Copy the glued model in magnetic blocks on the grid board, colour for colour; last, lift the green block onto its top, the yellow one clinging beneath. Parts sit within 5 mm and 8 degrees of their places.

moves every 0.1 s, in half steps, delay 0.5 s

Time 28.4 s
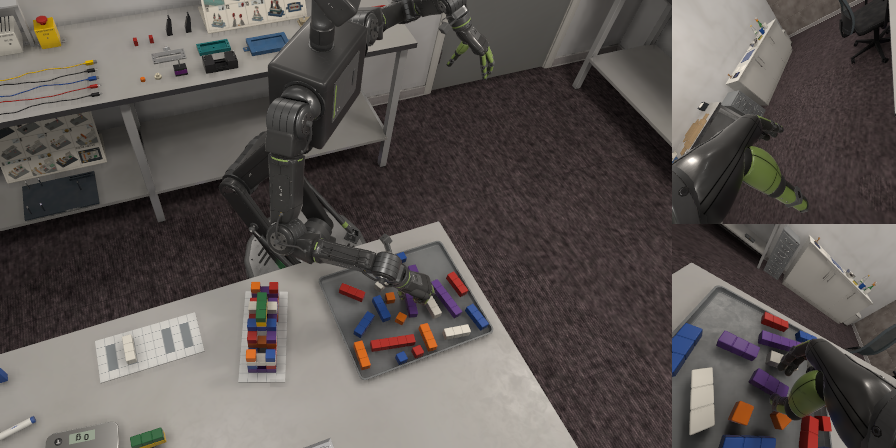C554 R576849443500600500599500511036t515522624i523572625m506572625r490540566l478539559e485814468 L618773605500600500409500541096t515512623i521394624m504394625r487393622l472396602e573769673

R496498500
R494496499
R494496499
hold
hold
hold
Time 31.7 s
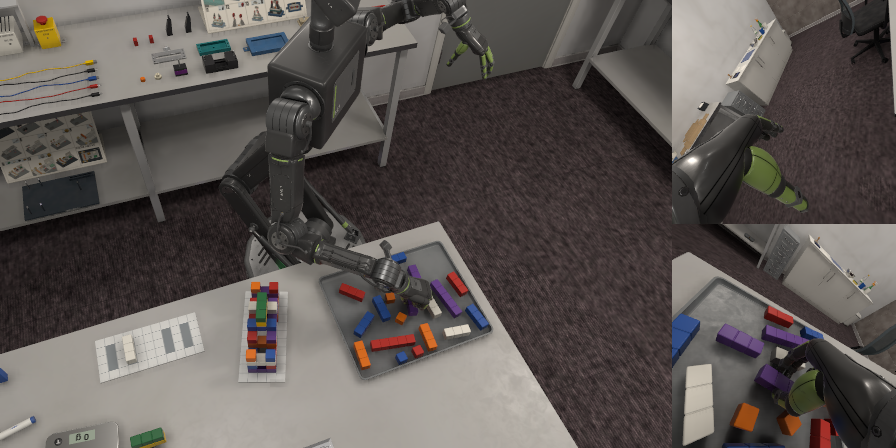C554 R576855442501600500599499511019t515530624i524564625m507564625r490540561l479540555e485815469 L618773604500600500409500542096t515512623i521394624m504394625r487393622l472396602e573769673

R377444472500538500500e403494522
R377444472501548502500r500501499l500501499e409494532
R377446472503554501500e420496542
R379446471501556502500e431496547
R379446471501558502500t504529488r499501499e442496547
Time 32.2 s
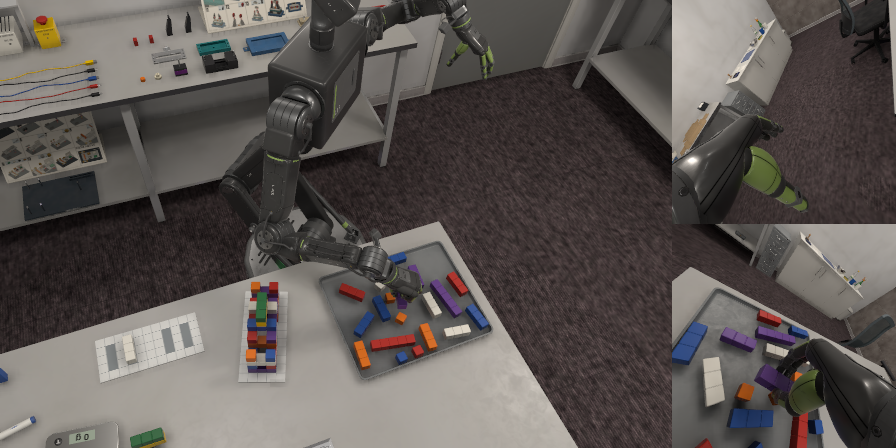C554 R563840439501600499600499503019t515530624i524564625m507564625r490541557l479540552e476813466 L618773604500600500409500542096t515512623i521394624m504394625r487393622l472396602e573769673

R377446472501560502500e453498545
R377446472501558502500
R378446470501558502500
R378450470501558502500
R376456471501560502500
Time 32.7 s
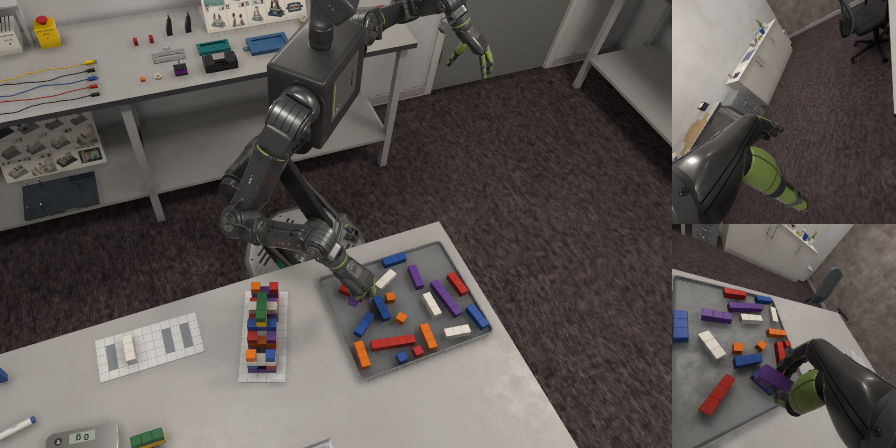C554 R531825432502600499591498458019t515530624i524564625m507564625r490542556l478542551e453812476 L618773605500600500409500541096t515512623i521394624m504394625r487393622l472396602e573769673

R372474471501560502500
R368490469501558502500
R365500468501558502500
R365504468501560502500
R368512469501560502500
